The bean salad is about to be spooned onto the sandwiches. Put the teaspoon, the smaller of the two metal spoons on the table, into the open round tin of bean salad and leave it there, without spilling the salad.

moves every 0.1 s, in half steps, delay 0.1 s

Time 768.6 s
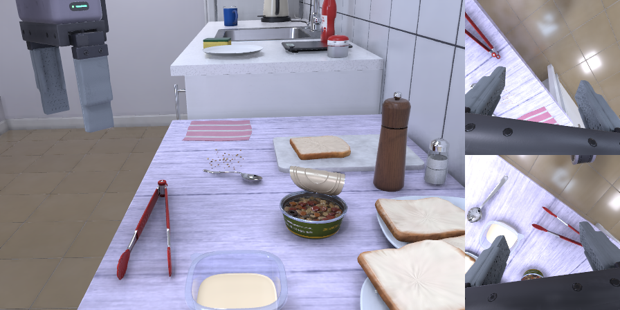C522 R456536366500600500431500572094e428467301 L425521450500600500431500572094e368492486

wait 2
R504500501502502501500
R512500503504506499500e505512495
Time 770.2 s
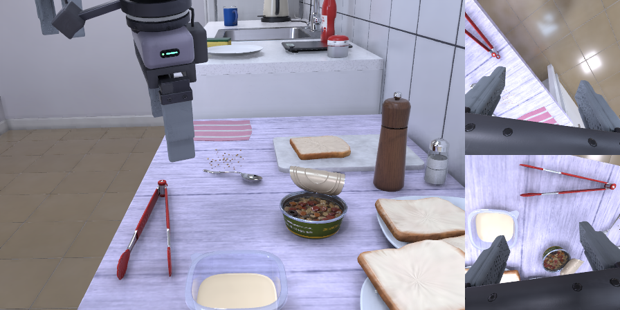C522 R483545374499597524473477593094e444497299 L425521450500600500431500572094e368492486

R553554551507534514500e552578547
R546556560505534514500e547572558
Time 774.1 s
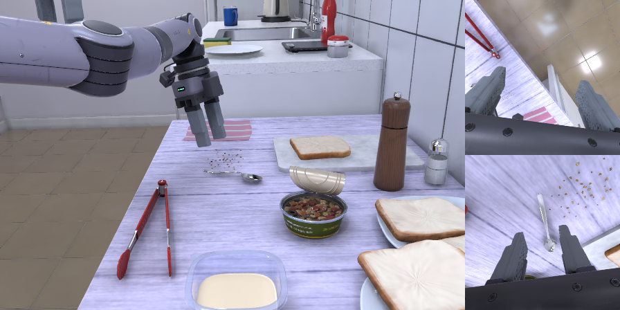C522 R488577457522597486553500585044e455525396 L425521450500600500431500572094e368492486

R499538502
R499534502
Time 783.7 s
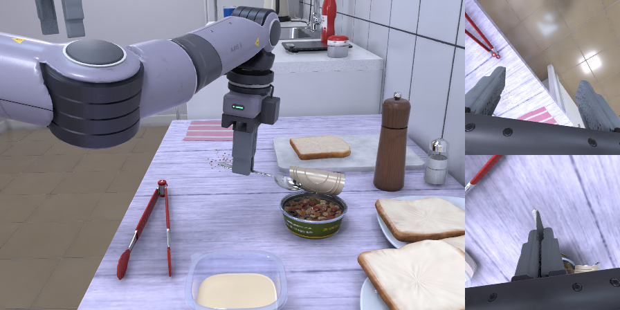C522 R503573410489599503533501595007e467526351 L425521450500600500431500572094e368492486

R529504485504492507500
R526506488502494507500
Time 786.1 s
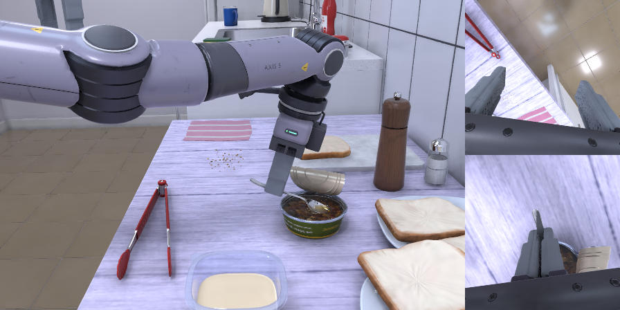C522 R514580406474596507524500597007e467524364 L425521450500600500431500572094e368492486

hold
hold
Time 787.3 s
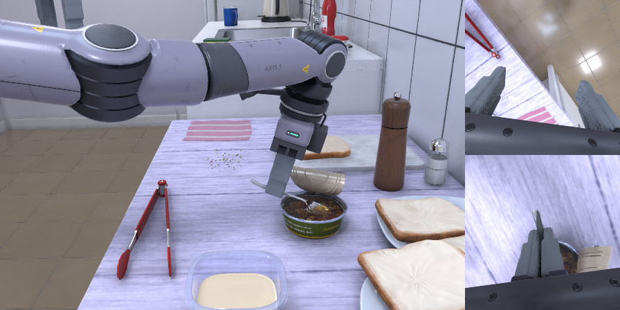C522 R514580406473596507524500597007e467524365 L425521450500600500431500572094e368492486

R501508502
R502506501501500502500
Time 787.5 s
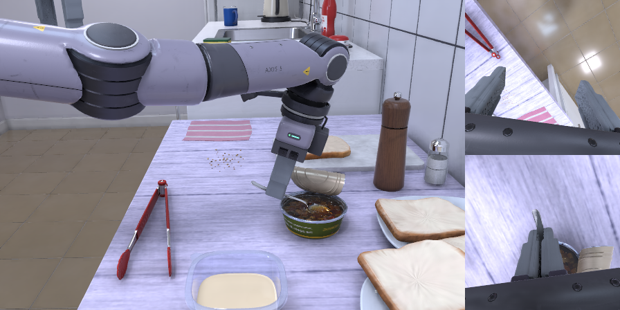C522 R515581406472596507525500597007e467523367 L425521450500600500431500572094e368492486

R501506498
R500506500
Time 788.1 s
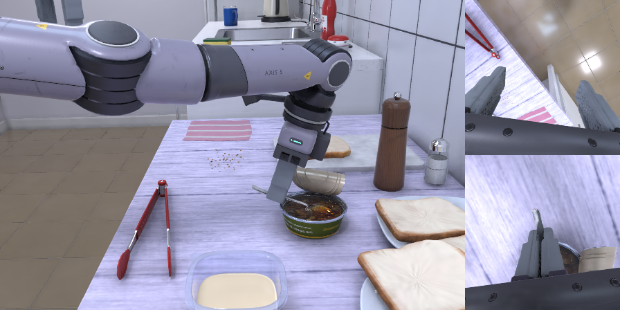C522 R515582406471595508525500597007e467523370 L425521450500600500431500572094e368492486

hold
hold
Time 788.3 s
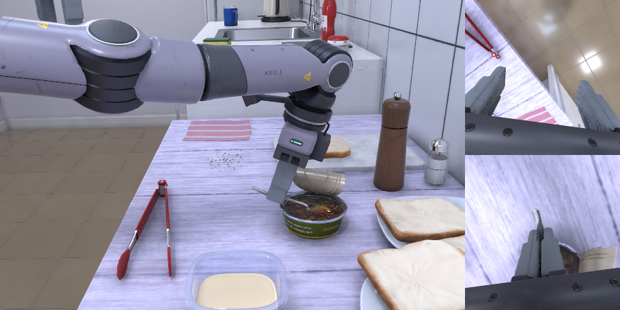C522 R515583406471595507525500597007e466523371 L425521450500600500431500572094e368492486

hold
hold
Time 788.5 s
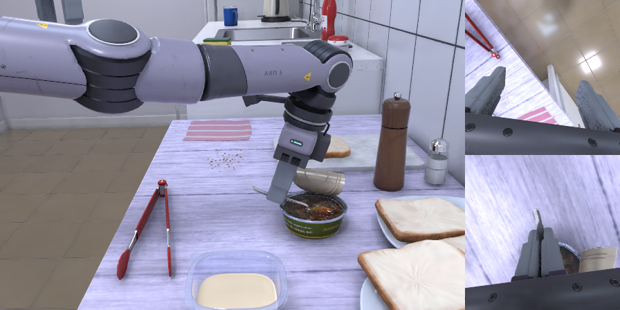C522 R515583406471595507525500597007e466523371 L425521450500600500431500572094e368492486

hold
hold
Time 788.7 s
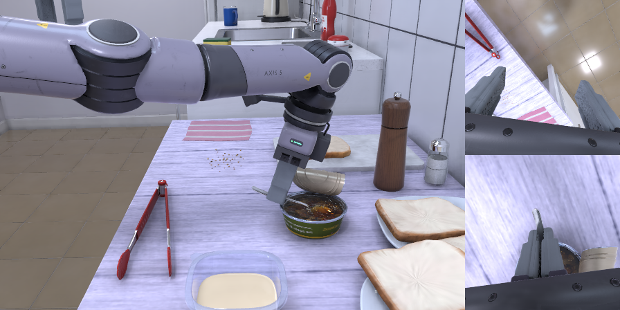C522 R515583406471595507525500597007e466523371 L425521450500600500431500572094e368492486

hold
R500500500502500501519
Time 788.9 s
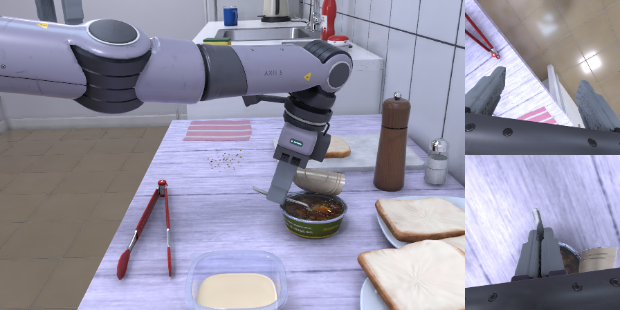C522 R515583406471595507525500597007e466523371 L425521450500600500431500572094e368492486

hold
R500502500500500500500
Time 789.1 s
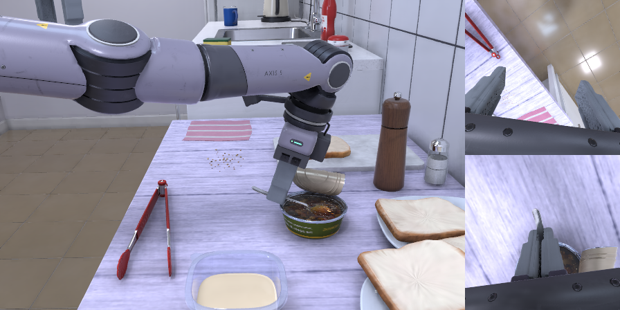C522 R515583406470595508525499597007e466523371 L425521450500600500431500572094e368492486

hold
R500500500
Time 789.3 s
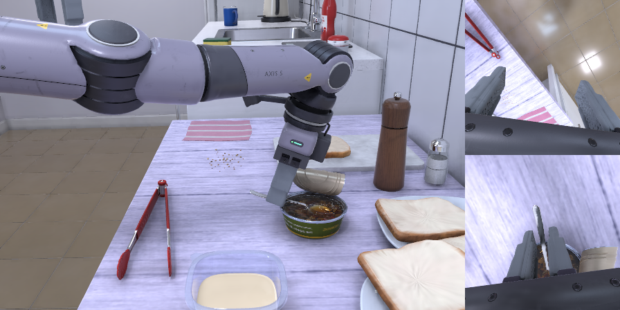C522 R515583406471595508525500597026e466523370 L425521450500600500431500572094e368492486

hold
hold
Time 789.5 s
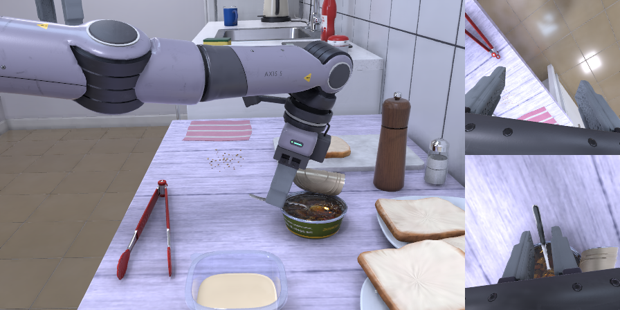C522 R515583406470595508525500597026e466523371 L425521450500600500431500572094e368492486

hold
hold
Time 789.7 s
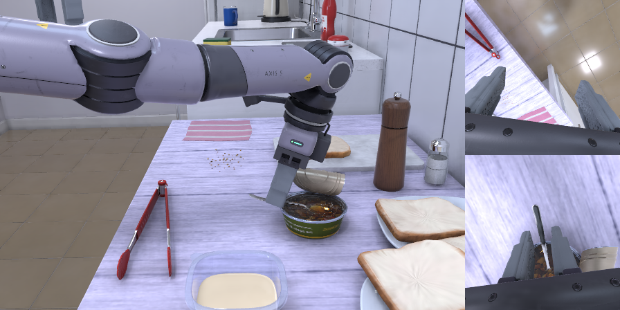C522 R515583406470595508525500597026e466523371 L425521450500600500431500572094e368492486

hold
hold
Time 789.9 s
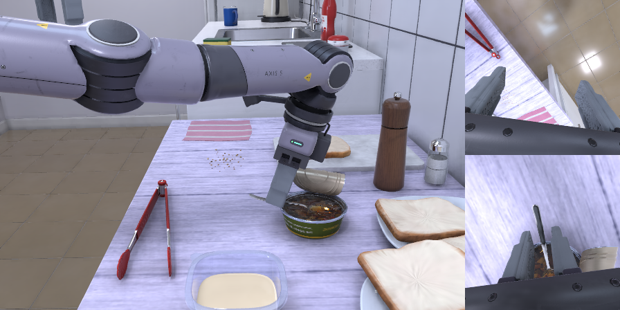C522 R515583406470595508525500597026e466523371 L425521450500600500431500572094e368492486

hold
hold
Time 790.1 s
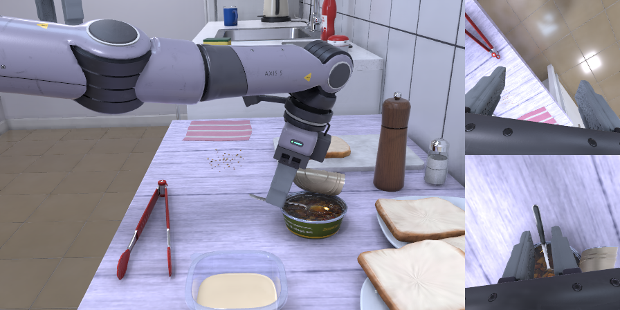C522 R515583406470595508525500597026e466523371 L425521450500600500431500572094e368492486

hold
hold
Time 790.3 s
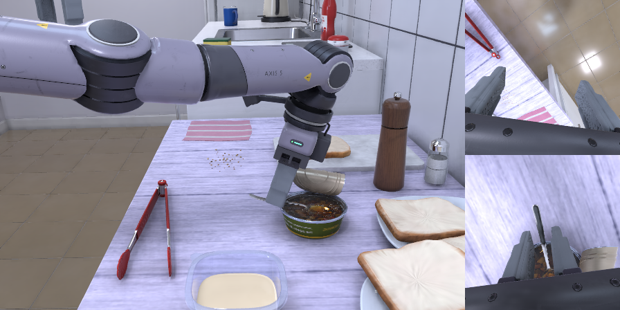C522 R515583406470595508525500597026e466523371 L425521450500600500431500572094e368492486

R500496500
R500488500499500498500
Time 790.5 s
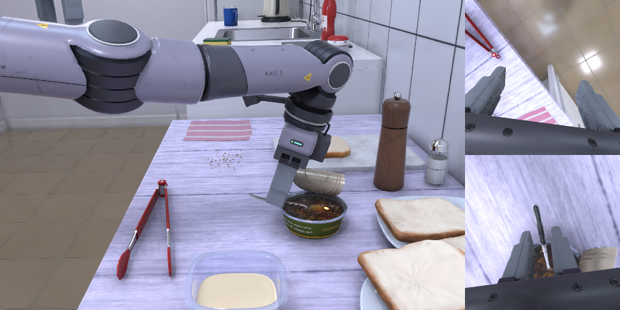C522 R515583406470595508525500597026e466523371 L425521450500600500431500572094e368492486

R498478499499500496500
R494470498498500493500
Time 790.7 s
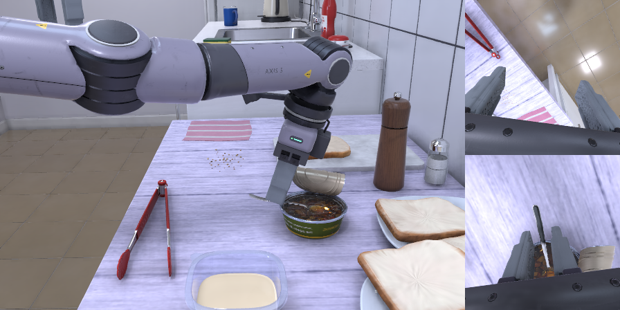C522 R515581406472596507524500597026e467523369 L425521450500600500431500572094e368492486

R492462498498500491500
R488458497497500489500
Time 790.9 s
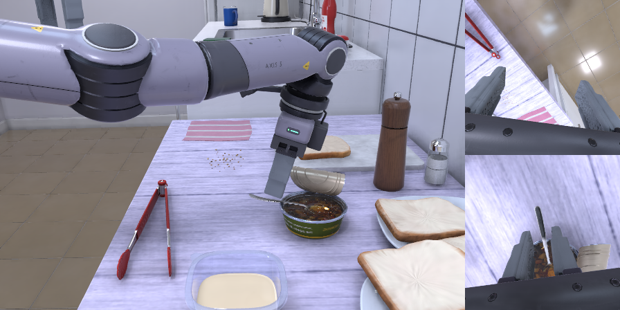C522 R514578406474596507524500597026e467523365 L425521450500600500431500572094e368492486

R483456493497500489500
R477456492497500489517e502488445
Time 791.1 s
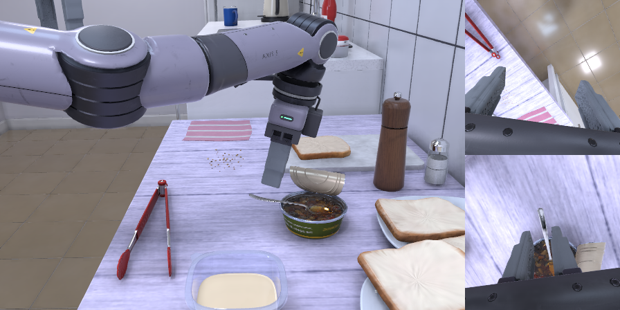C522 R513573405479598505524500597026e468523359 L425521450500600500431500572094e368492486

R470458488497500489500e499490442
R463460484497500489534
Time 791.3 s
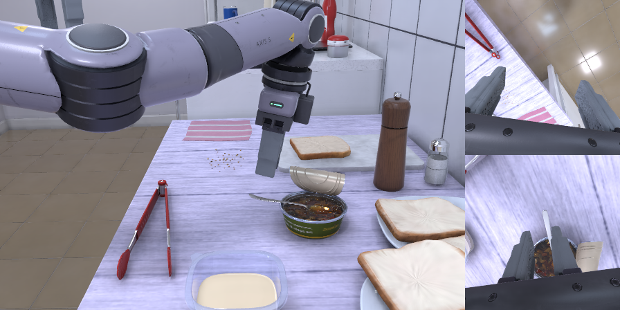C522 R511569404483598504524500597026e468522353 L425521450500600500431500572094e368492486

R457466482497500489500
R454472479497500489517
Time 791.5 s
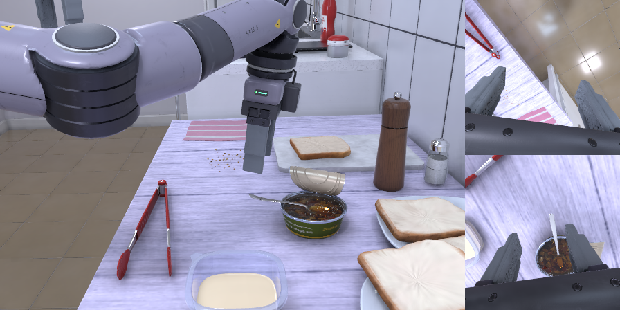C522 R507565402487599503525500597060e468522347 L425521450500600500431500572094e368492486

R454476479497500489500
R452482479497500489517
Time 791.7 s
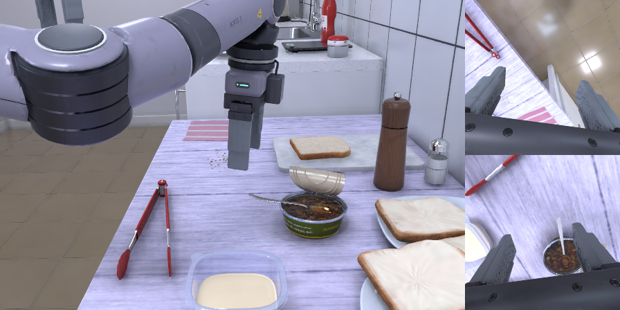C522 R502562400492600502525500597077e467521341 L425521450500600500431500572094e368492486

R455488482496500491500
R460490485498500493500
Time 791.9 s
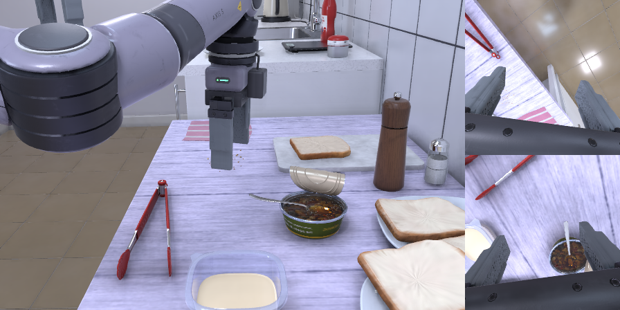C522 R497560398496600501525500597094e466521336 L425521450500600500431500572094e368492486

R472494488
R481496493499500498500
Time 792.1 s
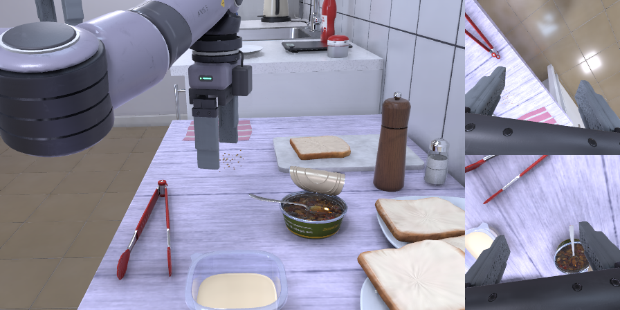C522 R493559396499600500525500597094e465520332 L425521450500600500431500572094e368492486

R491498495
hold
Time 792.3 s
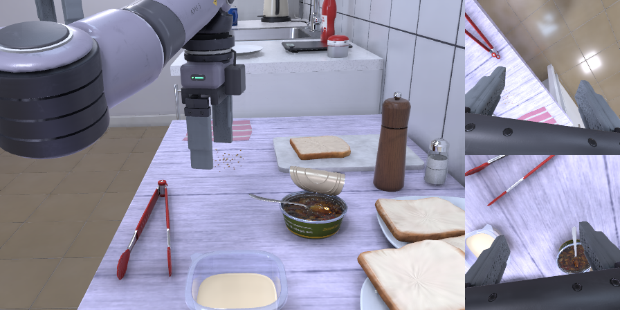C522 R491559396500600500525500597094e465520331 L425521450500600500431500572094e368492486

hold
hold
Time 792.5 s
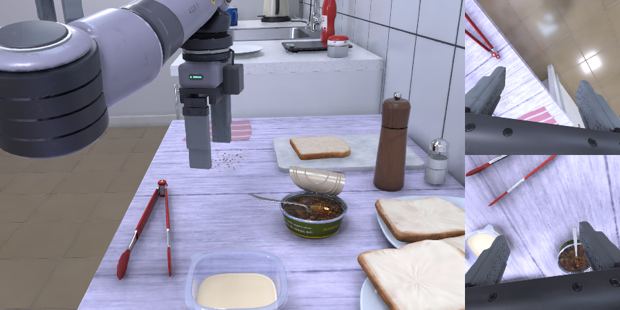C522 R491559395500600500525500597094e465520330 L425521450500600500431500572094e368492486

hold
hold
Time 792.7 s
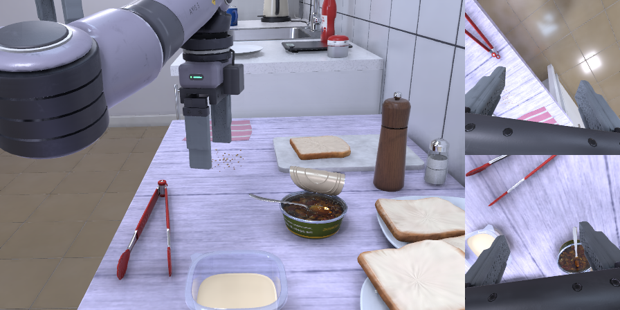C522 R491559395500600500525500597094e465520330 L425521450500600500431500572094e368492486

hold
hold
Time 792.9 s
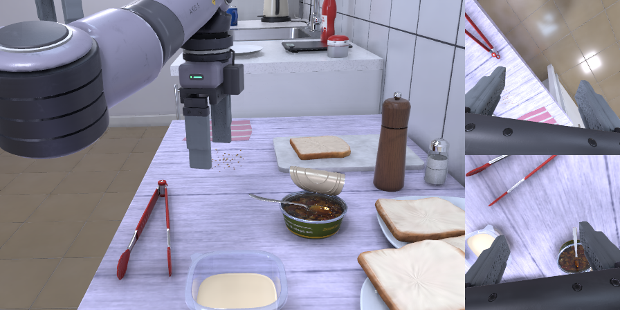C522 R491559395500600500525500597094e465520330 L425521450500600500431500572094e368492486

hold
hold
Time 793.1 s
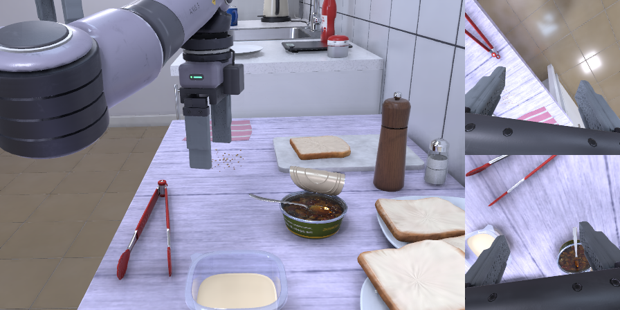C522 R491559395500600500525500597094e465520331 L425521450500600500431500572094e368492486

hold
hold
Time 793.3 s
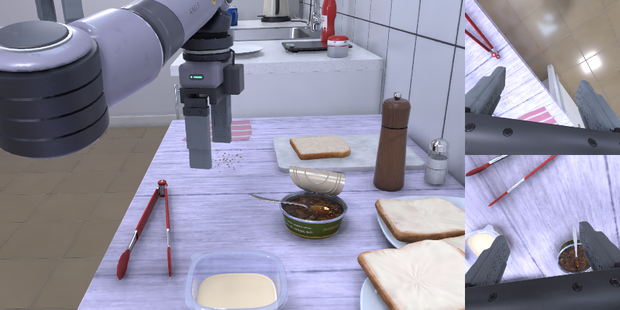C522 R491559395500600500525500597094e465520331 L425521450500600500431500572094e368492486

hold
hold
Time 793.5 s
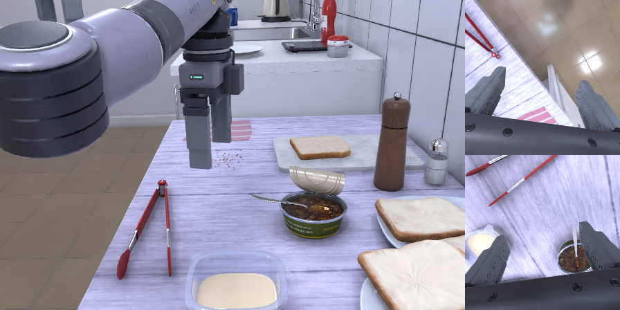C522 R491559395500600500525500597094e465520331 L425521450500600500431500572094e368492486

hold
hold
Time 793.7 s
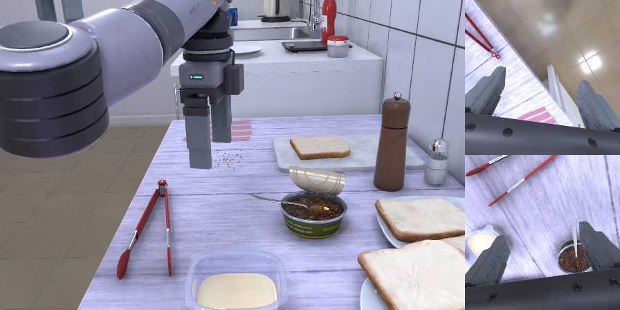C522 R491559395500600500525500597094e465520331 L425521450500600500431500572094e368492486

hold
hold
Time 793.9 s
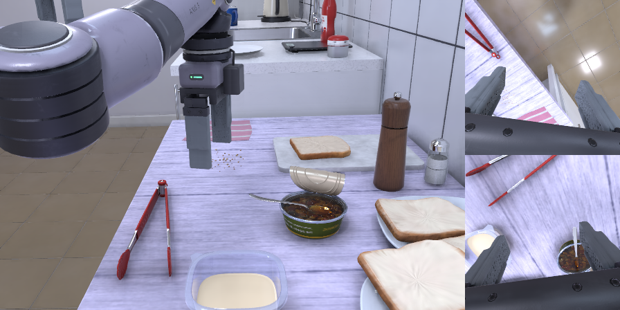C522 R491559395500600500525500597094e465520331 L425521450500600500431500572094e368492486

done
